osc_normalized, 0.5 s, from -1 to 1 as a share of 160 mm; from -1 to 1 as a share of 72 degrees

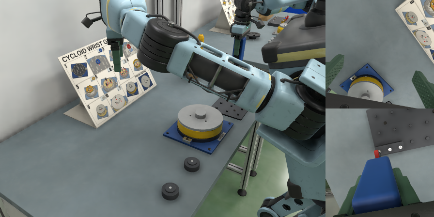R 400 -356 199, -1 0 -100, -1 100 0, 42. L 618 188 301, 0 0 -100, 60 -80 0, 110. Base. Camera 12 855 688, 46 -70 -54, -84 -54 0

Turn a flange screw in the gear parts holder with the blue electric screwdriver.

[-0.002, -0.002, -0.025, 0.000, 0.000, 0.000, 0.42, 0.000, 0.000, 0.000, 0.000, 0.000, 0.000, -0.99, 0.000, 0.000, 0.000]
